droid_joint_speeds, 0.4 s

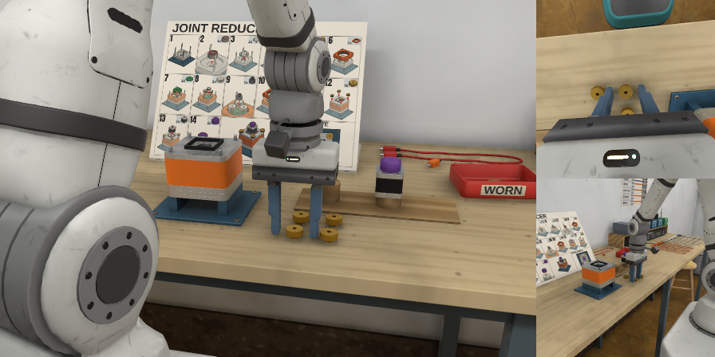R joints 17 16 131 0 33 -17, 421 -109 17, -1 0 -100, 0 100 0, 43. Torso joints 405. Base. Camera -222 -220 334, 91 21 -35, 22 -97 -1

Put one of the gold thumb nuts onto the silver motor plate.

[0.00, 0.01, -0.01, 0.00, 0.00, 0.00, 0.64, 0.000, 0.000, 0.000, 0.000]
